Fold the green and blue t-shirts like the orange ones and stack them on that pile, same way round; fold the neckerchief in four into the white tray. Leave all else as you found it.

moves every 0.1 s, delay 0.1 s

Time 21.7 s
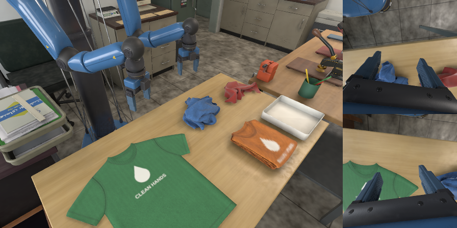C541 R465626405500600501547499588081e395591435 L520632478500600501594500535081e453598515

R484506468499485500500 L486499458499516500500
R483507468500484500496 L486499458499516500496
R483507469500484500500 L486500458500516501500
R483507469499484500496 L486499458500516501497
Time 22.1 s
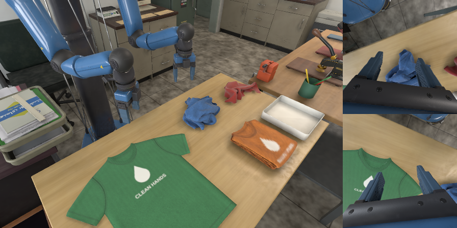C541 R459629392500600501528499596073e393591432 L514632462500600500599500514073e455597511

R483507470499485500500 L485500460499515500500
R483507471500485500497 L484500460499515500496
R483507472500484500500 L484501461499516500500
R483509473499484500497 L484503461499516500497
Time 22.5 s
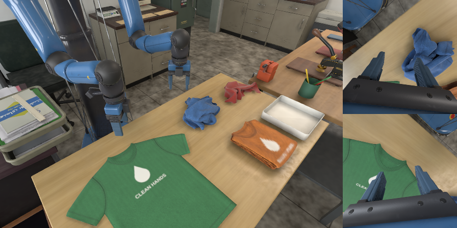C541 R450633377500600501501499600066e390591427 L506632441500600500599500487066e458595501

R484510473499485500500 L484505461500516500500
R484510473500485500497 L484507461500515500497
R484511473500484500500 L484510462499515500500
R483512474499484500497 L483512462499516500497
